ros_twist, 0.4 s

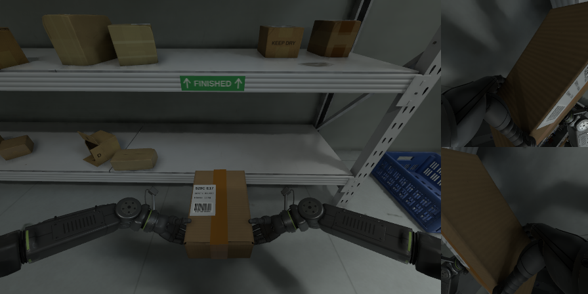R 421 -77 274, -21 97 13, 18 17 -97, 81, tips 12 -17 100, 17 100 96, 2 97 102, -11 94 100, -24 90 84. L 420 81 277, -20 -97 13, -18 17 97, 81, tips 13 14 100, 17 -103 93, 3 -100 100, -11 -97 98, -24 -94 81. Base. Head 0 37. Camera 140 0 798, 80 0 -60, 0 -100 0

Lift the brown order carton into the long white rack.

right_twist: {linear: {x: -0.001, y: -0.001, z: 0.093}, angular: {x: 0.00, y: 0.00, z: 0.00}}
right_gripper: {position: 0.081}
right_thumb: {thumb_x: 0.000, thumb_y: 0.000, thumb_z: 0.000}
right_index: {index_x: 0.000, index_y: 0.000, index_z: 0.000}
right_middle: {middle_x: 0.000, middle_y: 0.000, middle_z: 0.000}
right_ring: {ring_x: 0.000, ring_y: 0.000, ring_z: 0.000}
right_little: {little_x: 0.000, little_y: 0.000, little_z: 0.000}
left_twist: {linear: {x: -0.002, y: 0.000, z: 0.091}, angular: {x: 0.00, y: 0.00, z: 0.00}}
left_gripper: {position: 0.081}
left_thumb: {thumb_x: 0.000, thumb_y: 0.000, thumb_z: 0.000}
left_index: {index_x: 0.000, index_y: 0.000, index_z: 0.000}
left_middle: {middle_x: -0.001, middle_y: 0.001, middle_z: 0.002}
left_ring: {ring_x: -0.001, ring_y: 0.004, ring_z: 0.001}
left_little: {little_x: 0.000, little_y: 0.000, little_z: 0.000}
cmd_vel: {linear: {x: 0.000, y: 0.000}, angular: {z: 0.000}}
head: {pan: 0.00, tilt: 0.00}
